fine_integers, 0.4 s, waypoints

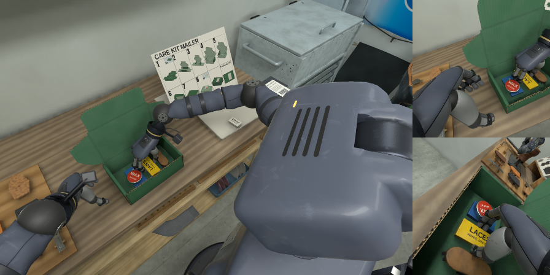R 539 -17 845, 0 1 -100, 5 100 1, 34, tips 15 20 124, 23 69 125, 6 69 125, -10 43 56, -22 41 51. L 481 172 982, -4 -41 -91, -100 8 0, 62, tips 15 -8 124, 21 -85 126, 4 -85 125, -13 -86 121, -28 -88 109. Base. Camera 83 173 1578, 42 -47 -78, -71 -70 4
53890,-1673,84515,784,31361,163,3417,1455,1977,12437,2330,6869,12528,568,6920,12501,-1004,4303,5551,-2186,4150,5062,48066,17232,98198,19002,-20599,4019,6228,1508,-805,12423,2112,-8518,12556,379,-8549,12526,-1271,-8554,12135,-2760,-8763,10930,0,0,0

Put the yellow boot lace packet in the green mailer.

53919,-1631,83905,779,31406,23,1911,1695,4174,11927,2290,5871,12281,554,5986,12204,-1017,4331,5533,-2134,4106,5144,48279,17259,98069,18996,-20579,3990,6250,1490,-776,12421,2107,-8508,12555,382,-8544,12529,-1276,-8571,12136,-2760,-8759,10932,9,0,2
